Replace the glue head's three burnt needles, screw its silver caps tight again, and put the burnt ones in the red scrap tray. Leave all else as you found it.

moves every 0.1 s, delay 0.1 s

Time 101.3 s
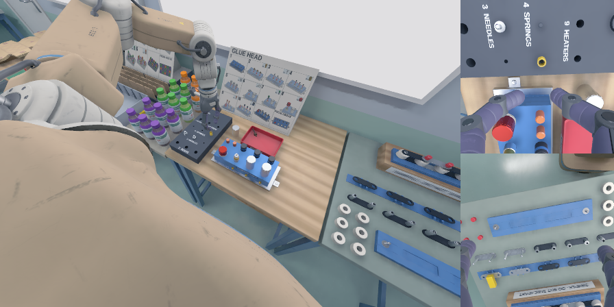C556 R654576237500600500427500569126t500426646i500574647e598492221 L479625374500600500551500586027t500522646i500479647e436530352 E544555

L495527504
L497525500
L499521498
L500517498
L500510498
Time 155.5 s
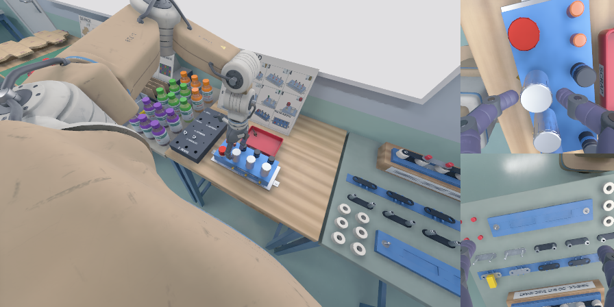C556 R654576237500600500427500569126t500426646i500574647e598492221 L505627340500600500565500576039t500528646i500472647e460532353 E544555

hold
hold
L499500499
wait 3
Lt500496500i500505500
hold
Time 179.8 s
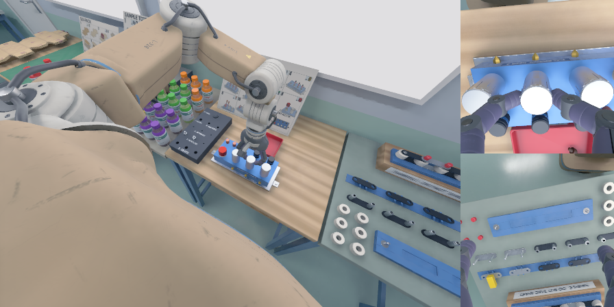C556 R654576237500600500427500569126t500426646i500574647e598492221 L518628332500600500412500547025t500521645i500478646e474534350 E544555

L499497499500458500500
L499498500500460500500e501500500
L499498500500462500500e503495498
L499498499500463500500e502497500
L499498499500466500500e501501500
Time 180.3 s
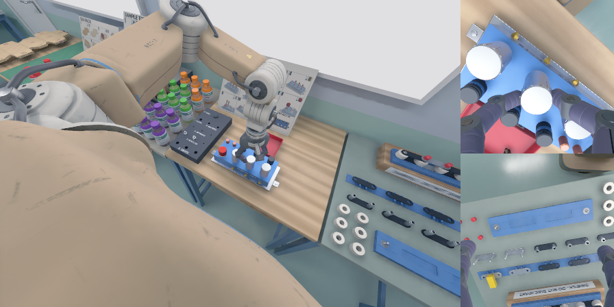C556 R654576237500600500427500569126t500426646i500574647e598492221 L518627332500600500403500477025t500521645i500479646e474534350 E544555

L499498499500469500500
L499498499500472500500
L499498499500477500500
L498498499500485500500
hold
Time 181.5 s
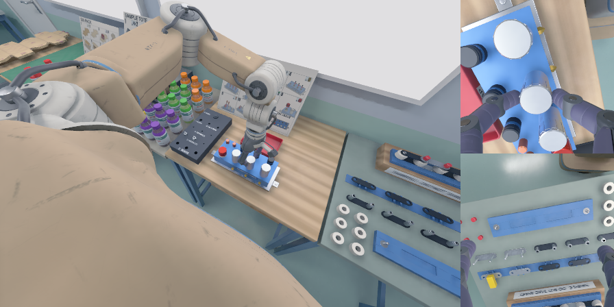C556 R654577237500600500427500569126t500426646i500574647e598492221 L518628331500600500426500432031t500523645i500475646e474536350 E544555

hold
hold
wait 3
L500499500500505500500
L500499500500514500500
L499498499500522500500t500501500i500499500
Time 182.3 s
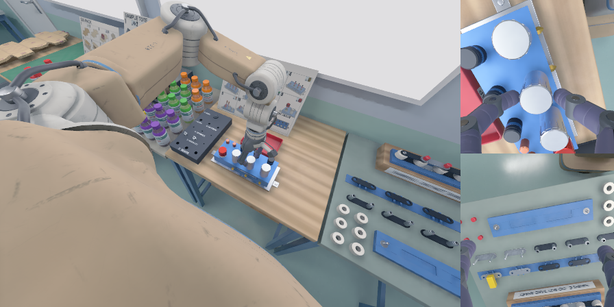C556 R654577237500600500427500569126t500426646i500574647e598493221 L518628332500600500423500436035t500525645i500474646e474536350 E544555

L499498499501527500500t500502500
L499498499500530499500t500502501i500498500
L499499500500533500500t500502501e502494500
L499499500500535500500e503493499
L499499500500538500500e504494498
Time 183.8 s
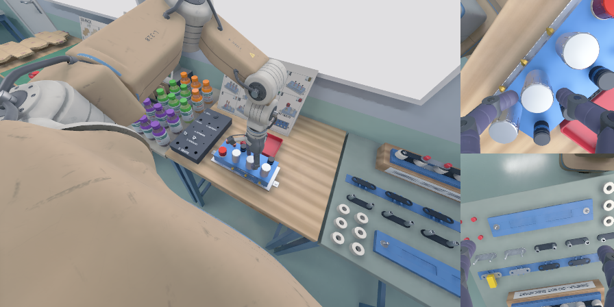C556 R654577237500600500427500569126t500426646i500574647e598492221 L518628332500600500488500599040t500528646i500472646e477527348 E544555

L499498498500555500500
L499498498500556499500e505491496
L499499499500555499500e503496498
L499498500500556500500e502500499
L498499500500554500500e502499499
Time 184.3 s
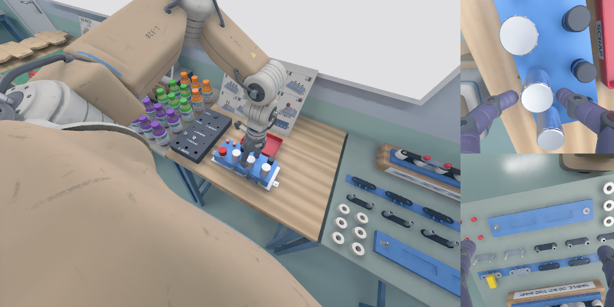C556 R654577237500600500427500569126t500426646i500574647e598493221 L519628332500600500575500566040t500528646i500472646e478524347 E544555

L499499499500554500500e501501500
L499498499500553499500e500502500
L499499499500551500500
L499499500501551500500e501501500
L499498499501550500500e500503501
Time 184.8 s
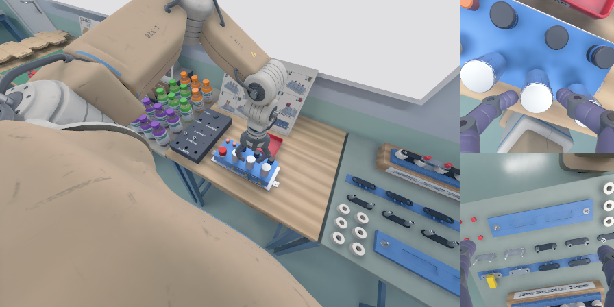C556 R654577237500600500427500569126t500426646i500574647e598492221 L519627332500600500598500479040t500528646i500472646e479524347 E544555

L498499499500548500500e500501500
L498499499500546500500
L499499499500544500500e501502500
L499499499500541500500
L499499500500539500500
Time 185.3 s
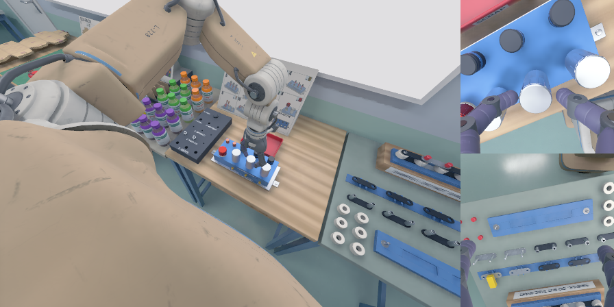C556 R654576237500600500427500569126t500426646i500574647e598492221 L519627332500600500552500414040t500528646i500472646e479524347 E544555

L499499500500537500500
L499498499500535500500
L498499499500532500500
L498499500500530500500
L499499500500527500500
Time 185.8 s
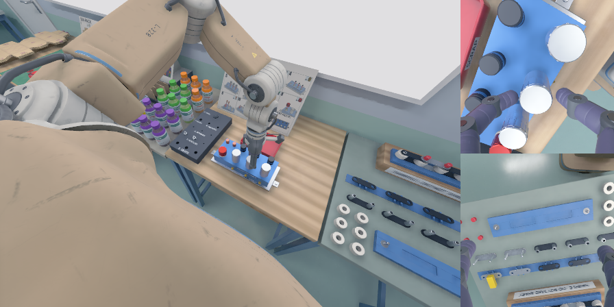C556 R654577237500600500427500569126t500426646i500574647e598492221 L519627331500600500493500400040t500528646i500472646e479522347 E544555

L499499500500519500500
L499499500500510500500
hold
hold
hold
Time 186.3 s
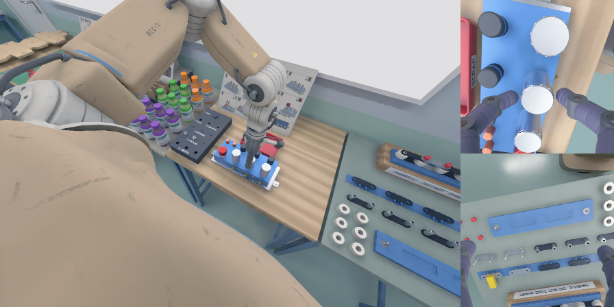C556 R654577237500600500427500569126t500426646i500574647e598492221 L519627332500600500470500405040t500528646i500472646e480521346 E544555

Lt500495500i500504500
hold
Lt500495500i500504500
Lt500495500i500504500
Lt500500499i500504500
Lt500499499i500500501
Lt500485495i500520493
Lt500471487i500538480
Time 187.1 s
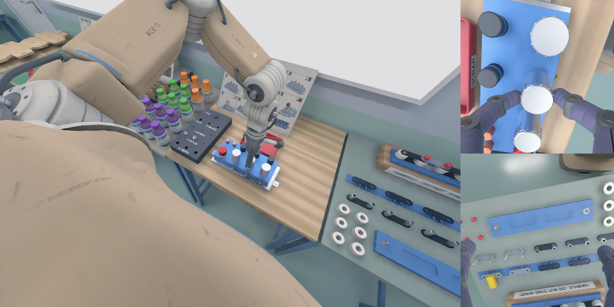C556 R654577237500600500427500569126t500426646i500574647e598492221 L519627332500600500470500405031t500524646i500477647e480521346 E544555

Lt500463479i500549467
L499498499
Lt500464480
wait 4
L499497500
hold
hold
L499497500500490500500
L499497500500480500500
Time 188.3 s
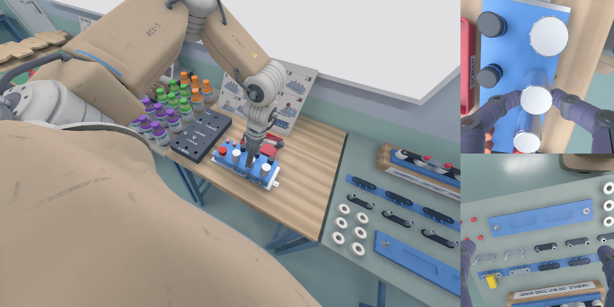C556 R654577237500600500427500569126t500426646i500574647e598492221 L519628332500600500470500405025t500520645i500479646e480522346 E544555

L499497500500474500500
L499497500500471499500
L499497500500468499500
L499497499500466500500
L499497500500463500500e500502501
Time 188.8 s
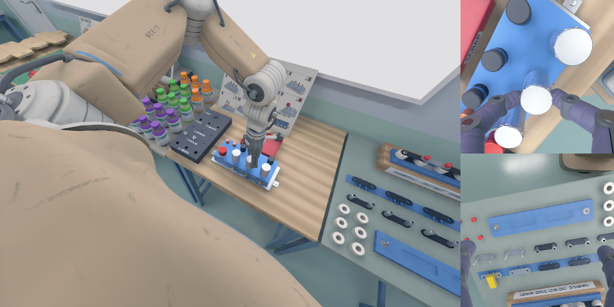C556 R654577237500600500427500569126t500426646i500574647e598492221 L519628332500600500513500401025t500520645i500479646e478524347 E544555

L499497500500461500500
L499497500500459500500
L499497499500457500500
L499497499500455499500
L499497499500453499500
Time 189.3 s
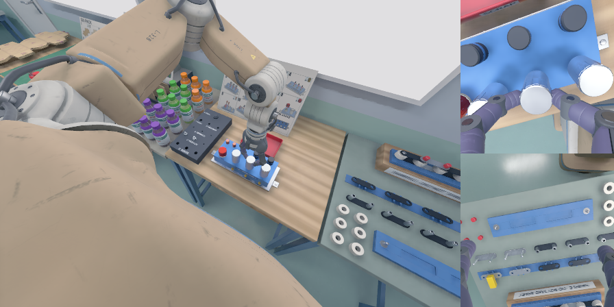C556 R654577237500600500427500569126t500426646i500574647e598493221 L519628332500600500574500433025t500520645i500479646e478527348 E544555

L499497499500450500500
L499497499500449500500e500505500
L499497499500449500500e499504501
L499497499500447499500e498505501
L499497499500447500500
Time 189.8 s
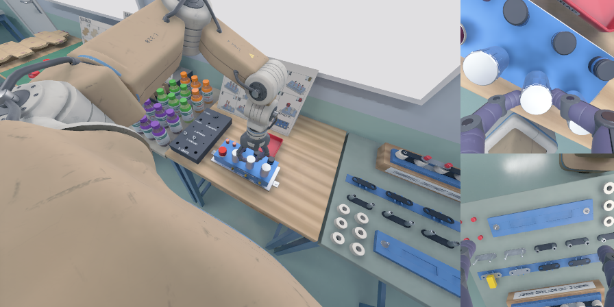C556 R654577237500600500427500569126t500426646i500574647e598492221 L519627332500600500599500514025t500520645i500479646e476530349 E544555

L499497499500446500500t500465481i500549466
L499497499500445500500
L499497500500444499500
L499497499500445499500
L499497499500445500500e500502500
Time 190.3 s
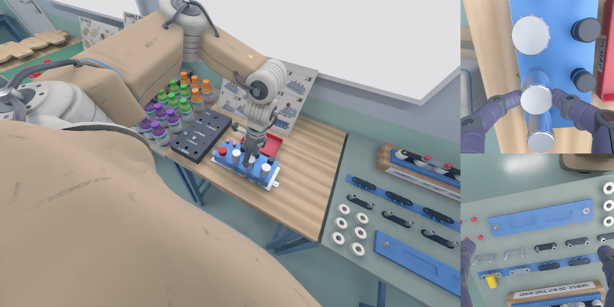C556 R654577237500600500427500569126t500426646i500574647e598492221 L518628332500600500546500589025t500520645i500479646e474534350 E544555

L499497499500446500500e503494499
Re503503500 L499497499500446500500e503496499
L499497499500447500500e500502500
Re502506499 L499497499500448500500e501501500
L499497499500450500500e502497499
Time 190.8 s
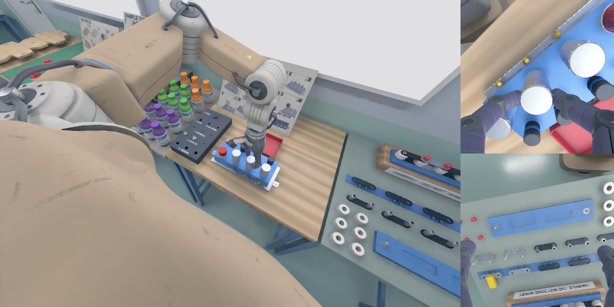C556 R654577237500600500427500569126t500426646i500574647e598492221 L518627332500600500455500589025t500520645i500479646e474534350 E544555

Re503502499 L499497499500451500500e502498499
L499497499500453500500
L499497499500455500500e501500499
L499497499500457500500e502496499
L499497499500459500500e502497499
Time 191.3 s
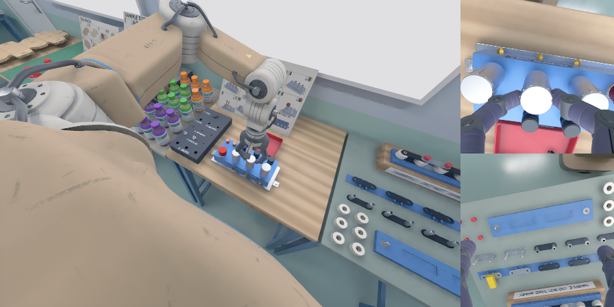C556 R654577237500600500427500569126t500426646i500574647e598492221 L518627332500600500403500525025t500520645i500479646e474534350 E544555

L499497499500462500500
L499497499500464500500
L499497499500467500500
L499497499500469500500
L499497499500472500500
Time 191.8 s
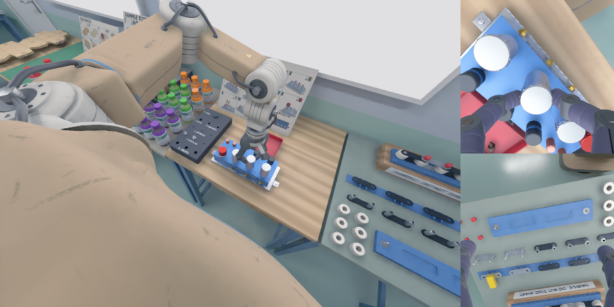C556 R654576237500600500427500569126t500426646i500574647e598492221 L518627331500600500411500455025t500520645i500479646e474535350 E544555

L499497499500476500500
L499497499500485500500
L499497499500494500500
hold
hold
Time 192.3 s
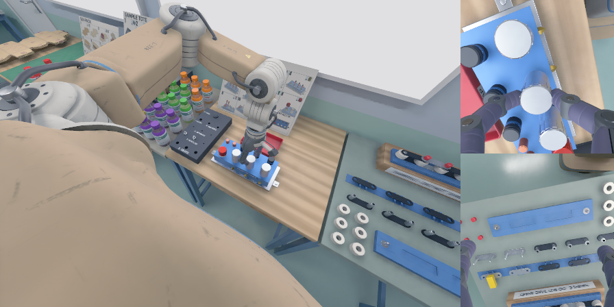C556 R654576237500600500427500569126t500426646i500574647e598492221 L518627331500600500427500432025t500520645i500479646e473536350 E544555

Lt500473487i500540477
Lt500490497i500515495
Lt500501500i500499500
Lt500503500i500497500
Lt500504500i500496500
hold
Lt500502500
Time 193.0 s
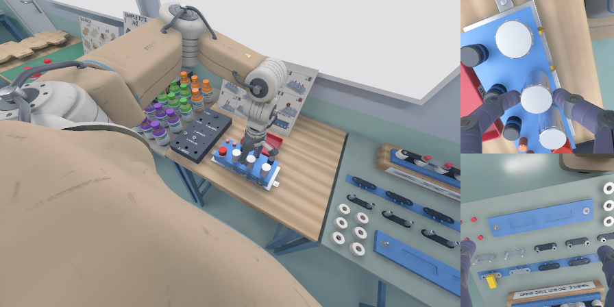C556 R654576237500600500427500569126t500426646i500574647e598492221 L519627331500600500427500432034t500525646i500474646e473536350 E544555

Lt500502500i500499500
Lt500502500i500499500
L499499500t500502500i500499500
L499499500500502500500
L499499500500509500500
L499499500500518500500e503495499
L499498499500525500500
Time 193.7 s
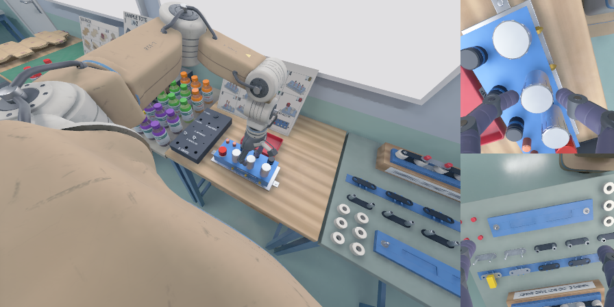C556 R654576237500600500427500569126t500426646i500574647e598492221 L518627332500600500421500438039t500528646i500473646e474536350 E544555

L499498499500529500500
L499499500500531500500
L499499500500533499500
L499499500500536499500
L499499499500538500500e504493498
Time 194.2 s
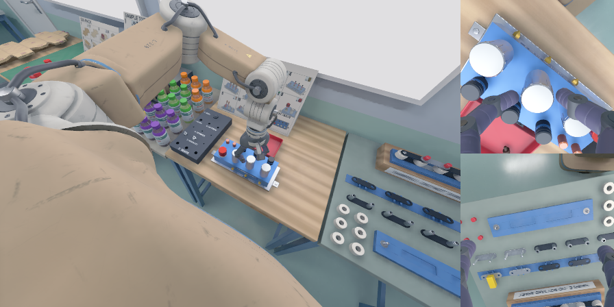C556 R654577237500600500427500569126t500426646i500574647e598492221 L518627332500600500401500488039t500528646i500473646e474534350 E544555

L499498499500540500500
L499498499500542500500
L499498499500545500500
L499499499500547500500
L499499499500549500500e504493498
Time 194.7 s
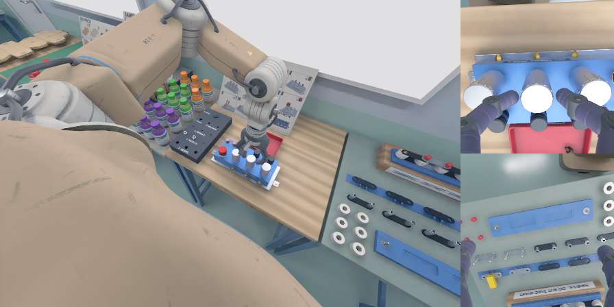C556 R654576237500600500427500569126t500426646i500574647e598492221 L518626332500600500424500565039t500528646i500473646e475530349 E544555

L499499500501550500500e506492497
L500499499501550500500e505492498
L500498499500553500500e504493498
L499499499500553500500e503494498
L499499499500552500500e504493497
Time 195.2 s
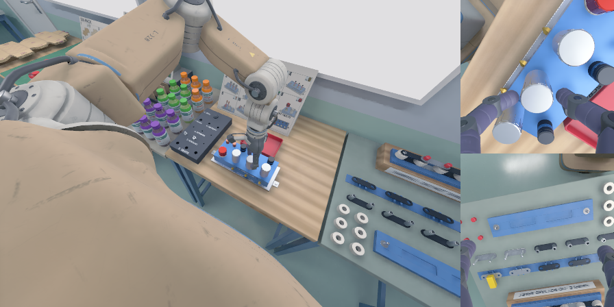C556 R654577237500600500427500569126t500426646i500574647e598492221 L519627332500600500504500600039t500528646i500473646e477527348 E544555

L498499499500553500500e505493497
L499499499500554500500e505493497
L499499499500553500500e505493497
L499500499500553500500e502499499
L499498499500552500500e500502500
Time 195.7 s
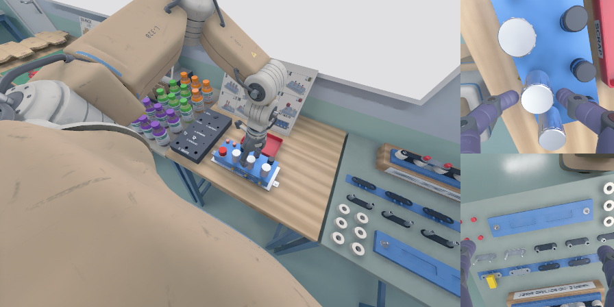C556 R654577237500600500427500569126t500426646i500574647e598492221 L519627332500600500577500563039t500528646i500473646e479524347 E544555

L499499499500551500500e501501500
L499498500500549500500e502499499
L499498500500547499500e500502500
L498499499500546500500
L498499499500545500500
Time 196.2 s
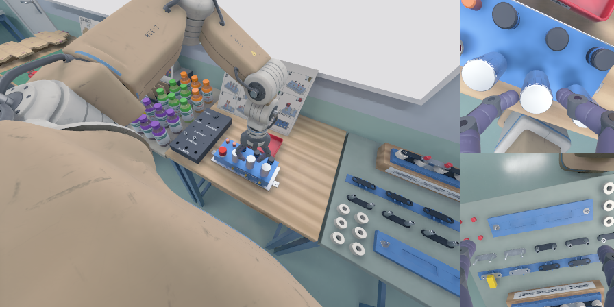C556 R654577237500600500427500569126t500426646i500574647e598492221 L519627332500600500598500481039t500528646i500473646e478523347 E544555

L499498499500542500500e501500500
L499498499500540500500e499504501
L499499500500538500500e500502501
L498500500500535500500e502498499
L499498499500532499500
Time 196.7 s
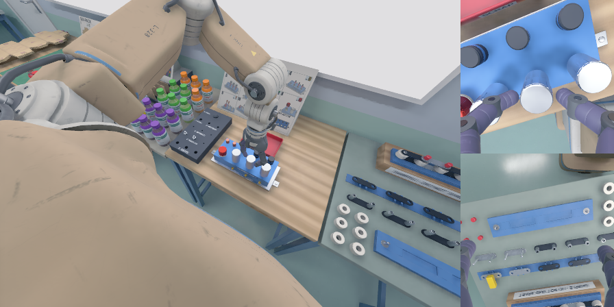C556 R654577237500600500427500569126t500426646i500574647e598492221 L519627332500600500557500418039t500528646i500473646e479523347 E544555

L499499499500530500500e500501500
L499498499500527500500e498505502
L498499500500523500500
L499499499500514500500
L499499499
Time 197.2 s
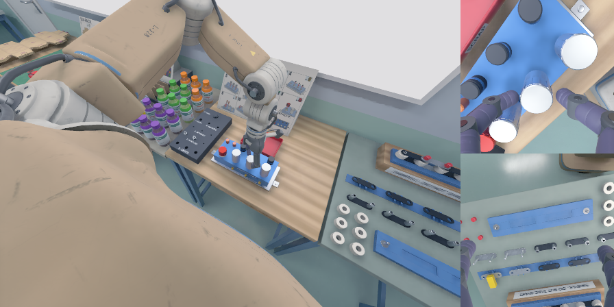C556 R654576237500600500427500569126t500426646i500574647e598492221 L519627332500600500519500402039t500528646i500473646e478524347 E544555

hold
hold
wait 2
L498500500
hold
hold
